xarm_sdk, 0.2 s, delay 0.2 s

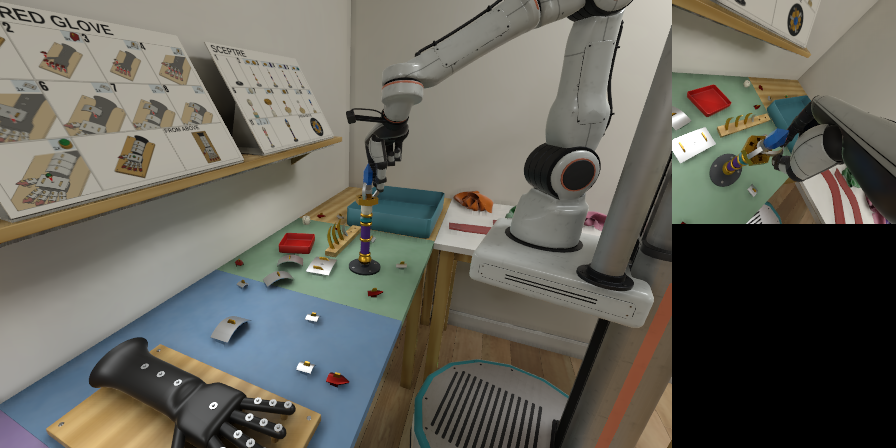R 474 130 1051, -2 -10 -99, 70 -71 6, 6, tips 21 47 176, 22 87 178, 9 62 99, -14 58 88, -30 56 80. Base. Camera 46 914 1281, 55 -75 -37, -81 -59 0
arm.set_servo_cartesian([473.5, 129.7, 1051.5, 176.5, 4.6, 44.1])
arm.set_gripper_position(35)
arm.move_thumb(21.3, 47.2, 176.4)
arm.move_index(22.1, 86.5, 178.2)
arm.move_middle(8.9, 61.7, 98.7)
arm.move_ring(-13.9, 58.2, 88.1)
arm.move_little(-30.4, 56.1, 79.5)
base.move(0.0, 0.0, 0.0)

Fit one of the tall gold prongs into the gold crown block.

arm.set_servo_cartesian([471.1, 98.8, 1080.8, 178.4, 4.0, 58.3])
arm.set_gripper_position(39)
arm.move_thumb(21.4, 46.9, 176.4)
arm.move_index(22.0, 86.3, 178.1)
arm.move_middle(8.9, 61.7, 101.7)
arm.move_ring(-13.9, 58.6, 92.6)
arm.move_little(-30.7, 56.3, 82.2)
base.move(0.1, 0.0, 0.0)
